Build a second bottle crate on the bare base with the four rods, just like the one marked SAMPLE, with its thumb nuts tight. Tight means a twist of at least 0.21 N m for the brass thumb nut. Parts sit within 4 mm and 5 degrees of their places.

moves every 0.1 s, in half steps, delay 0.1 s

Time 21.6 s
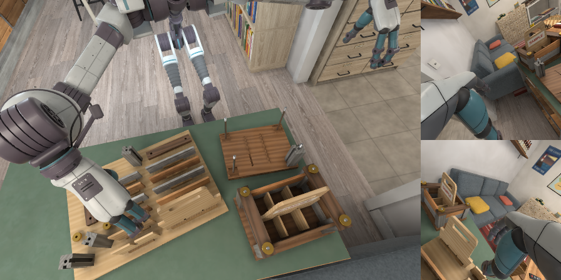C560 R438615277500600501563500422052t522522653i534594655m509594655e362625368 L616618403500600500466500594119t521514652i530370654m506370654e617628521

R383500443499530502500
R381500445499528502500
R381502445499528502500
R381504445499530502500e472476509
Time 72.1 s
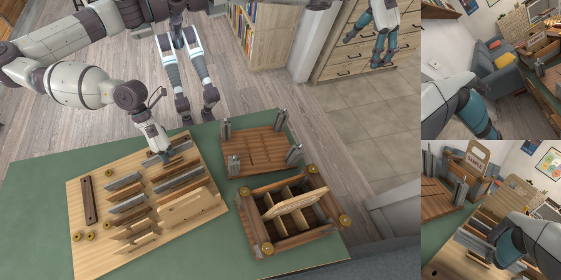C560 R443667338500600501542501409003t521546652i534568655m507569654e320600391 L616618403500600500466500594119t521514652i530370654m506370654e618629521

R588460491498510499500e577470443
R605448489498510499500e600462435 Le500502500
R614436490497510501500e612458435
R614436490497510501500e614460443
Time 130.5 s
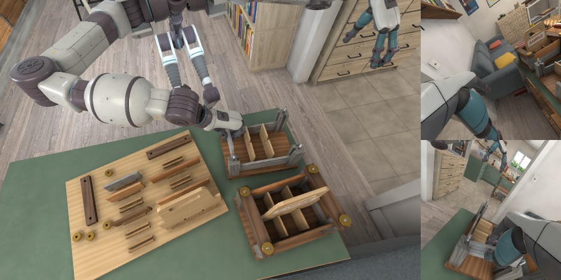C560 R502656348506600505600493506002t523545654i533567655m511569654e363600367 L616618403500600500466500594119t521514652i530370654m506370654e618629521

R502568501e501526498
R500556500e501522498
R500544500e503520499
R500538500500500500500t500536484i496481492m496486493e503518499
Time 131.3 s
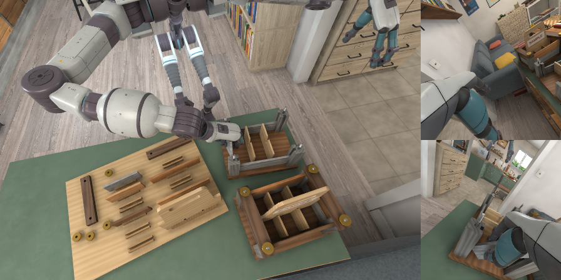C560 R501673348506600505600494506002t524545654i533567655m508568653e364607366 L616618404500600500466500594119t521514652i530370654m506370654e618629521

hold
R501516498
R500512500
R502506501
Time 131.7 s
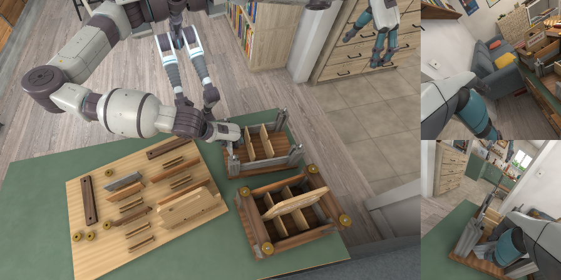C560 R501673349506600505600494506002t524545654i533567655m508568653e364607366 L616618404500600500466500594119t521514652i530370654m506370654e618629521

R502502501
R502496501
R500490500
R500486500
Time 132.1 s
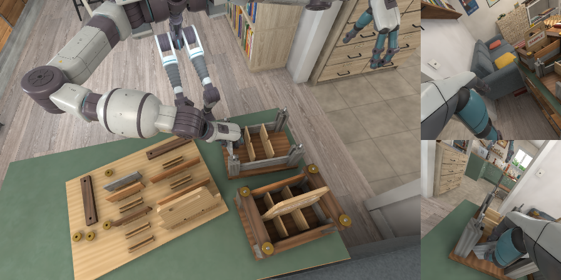C560 R501673349506600505600494506003t524545654i533567655m508568654e363607366 L616618403500600500466500594119t521514652i530370654m506370654e618629521

R500484500
R501486498
R502488497
R503488495
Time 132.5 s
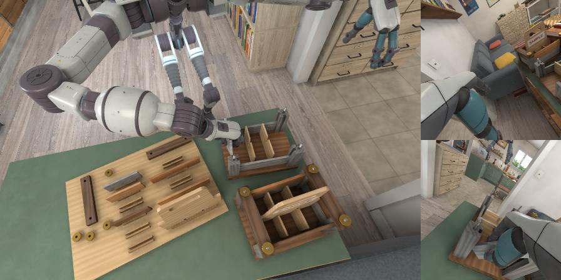C560 R501670349506600505600494506003t524545654i533567656m508568654e363606366 L616618403500600500466500594119t521514652i530370654m506370654e618629521

R501486494
R501482494
R501482494e503488499
Re503488499
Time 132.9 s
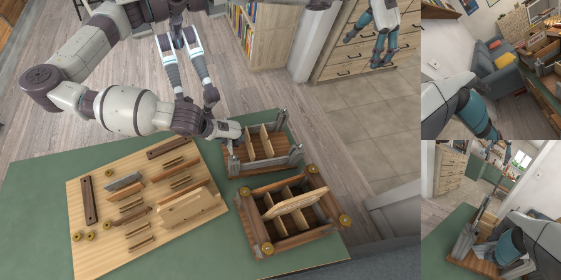C560 R502667347506600505600494506003t524545654i533568656m508568653e363605366 L616618403500600500466500594119t521514652i530370654m506370654e618629521

hold
hold
hold
R500472500
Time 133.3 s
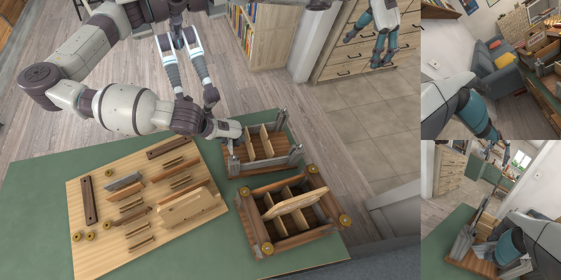C560 R502665347506600505600494506003t524545654i533568656m508568653e364604366 L616618403500600500466500594119t521514652i530370654m506370654e618629521

R500442500
R500416500e498462503
R499404502e500452504
R500386500e501446505
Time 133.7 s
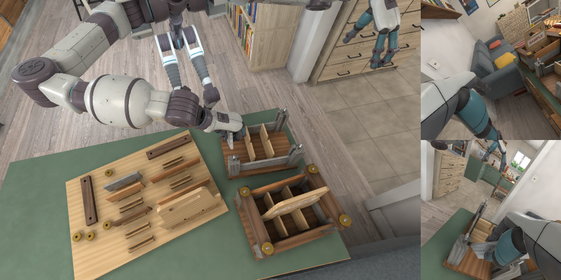C560 R502652347506600505600493506003t524545654i533568656m508568653e363599366 L616618403500600500466500594119t521514652i530370654m506370654e618629521

R494382506504498500500e501452505
R465410528514496504500e480470511
R433452551526492508500e457496514
R416502562530490508500e446520517
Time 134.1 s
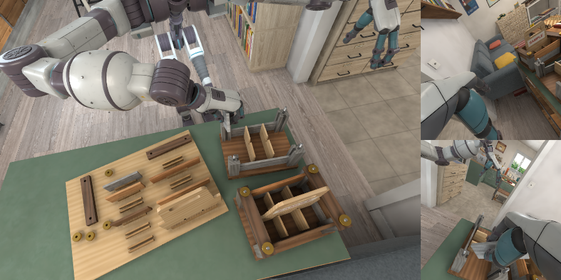C560 R497631352504599512600495508003t524545654i533568656m508568653e361590368 L616618403500600500466500594119t521514652i530370654m506370654e618629521

R417546563532492509500e444542516
R433568551526494508500e449544517
R448586542521494508500e466548510
R465586528515494506500e477538508
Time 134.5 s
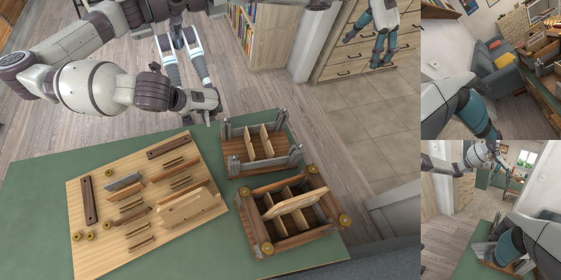C560 R480640365498595530599498513003t524545654i533568656m508568653e349596372 L616618403500600500466500594119t521514652i530370654m506370654e618629521

R476586521511496504500
R485576514508498502500
R487574511
R492566507503500502500e497524501
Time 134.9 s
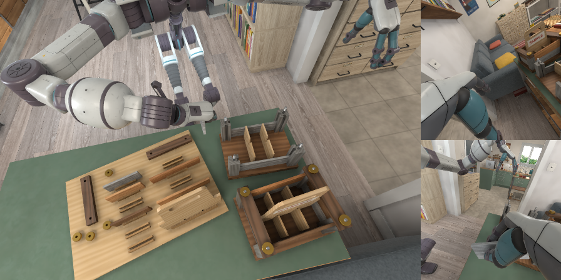C560 R476658369495593537599499515003t524545654i533568656m508568653e346605373 L616618403500600500466500594119t521514652i530370654m506370654e618629521

R495562504e500520500
R496556502e503522499
R496552502e499524502
R497544501500500500500e503518499
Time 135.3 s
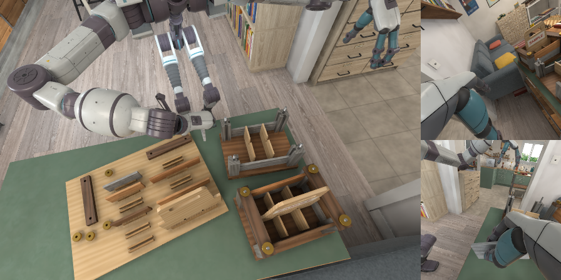C560 R474671370494592539599500515003t524545654i533568656m508568653e345611374 L616618403500600500466500594119t521514652i530370654m506370654e618629521

R499536502e503512499
R500526500
R500516500
R500512500
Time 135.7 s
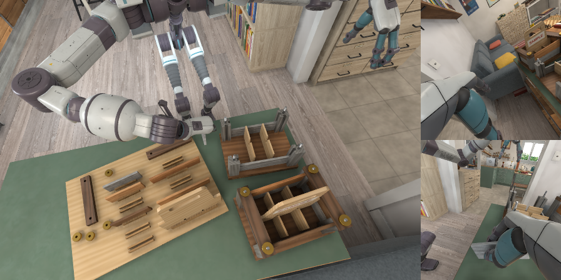C560 R474678370494592539599500515003t524545654i533568656m508568653e345614374 L616618403500600500466500594119t521514652i530370654m506370654e618629521

R500512500
R500510500
R500506500
R500502500
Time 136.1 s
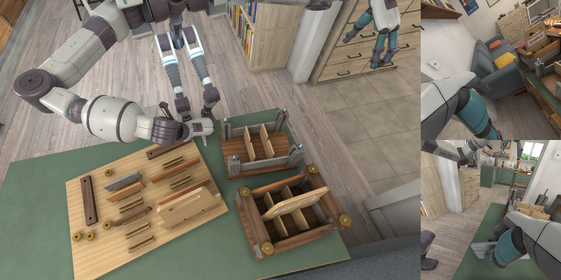C560 R474680370494592539599500515003t524545654i533568656m508568653e346615374 L616618403500600500466500594119t521514652i530370654m506370654e618629521

hold
Ri496480491m499484492
hold
hold
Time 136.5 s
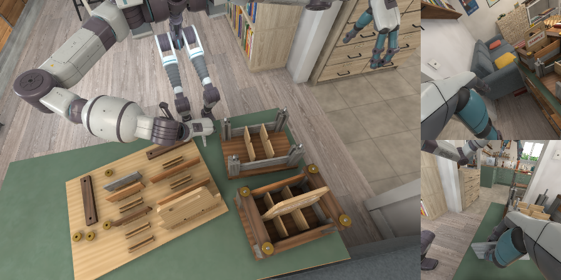C560 R474680370494592539599500515002t524545654i531568656m507567653e346615374 L616618403500600500466500594119t521514652i530370654m506370654e618629521

R501504498
R501508498t502535484i500478490m501487493
R500510500498500499500
R502510501496500500500
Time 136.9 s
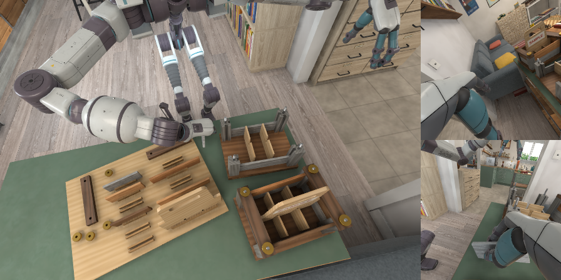C560 R474681370494592539599500515002t525544654i535567655m508567654e346616374 L616618403500600500466500594119t521514652i530370654m506370654e618629521

R500508500494500499500i492483493m499485492
R501508498489500498500
R499508497488500497500
R499504497486500496500t506536484i496481492m497484491
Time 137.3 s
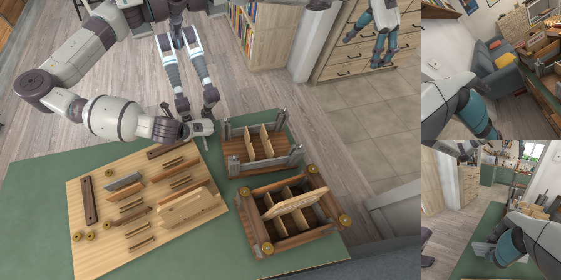C560 R475682370495594533599500515002t521545653i533567655m510568654e345616374 L616618403500600500466500594119t521514652i530370654m506370654e618629521

R499504497485500498500
R500504496483500497500e494486503
R501506498485498498500
R499508497485500498500
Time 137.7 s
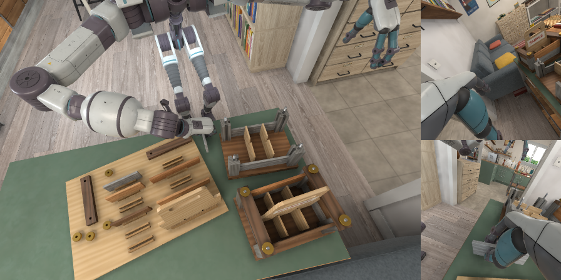C560 R475683368497597523599500515002t523544653i538566655m508569654e344614375 L616618403500600500466500594119t521514652i530370654m506370654e618629521

R499510497485500498500
R501508498486500496500t506536484i491481491m499483490
R500504500490500497500
hold
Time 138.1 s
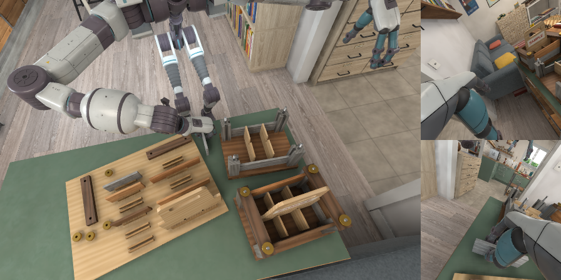C560 R475684368498599514599500515002t522545653i535566655m509568654e342613375 L616618403500600500466500594119t521514652i530370654m506370654e618629521

R500500500t508536485
hold
hold
R500504500496500500500
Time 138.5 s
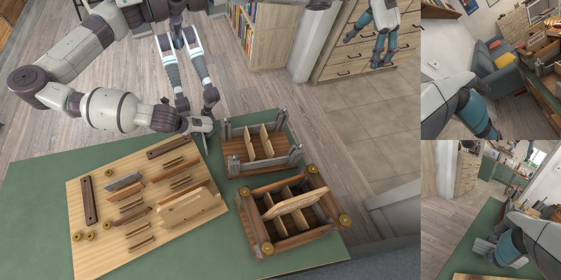C560 R475684368498599513599500515002t522544654i533567655m510568654e342613376 L616618403500600500466500594119t521514652i530370654m506370654e618629521

R500506500493500500500
R499506502491500499500
R499506502489500498500t508536484
R499506502488500497500
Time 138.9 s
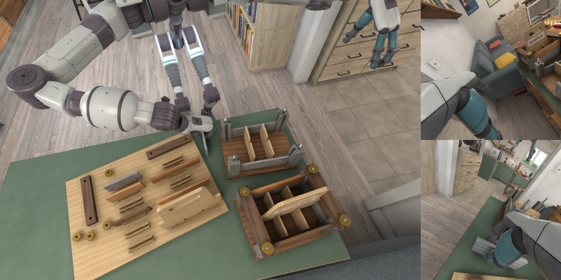C560 R475685367499600508599500515002t523544654i533566655m510568654e341612376 L616618403500600500466500594119t521514652i530370654m506370654e618629521

R501506503489500498500e495488501
R499506502489500498500
R501504503491500499500
R499504502494500499500t508537484i497481492
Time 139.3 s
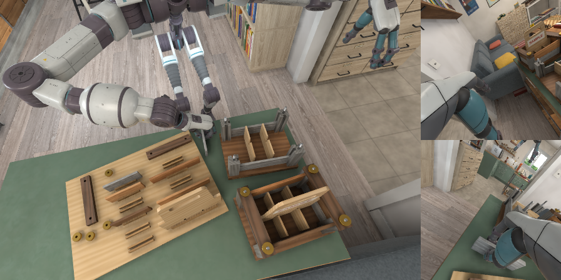C560 R475685367500600501599500515003t524544654i533566655m510568654e340610376 L616618403500600500466500594119t521514652i530370654m506370654e618629520

hold
hold
hold
R500478500
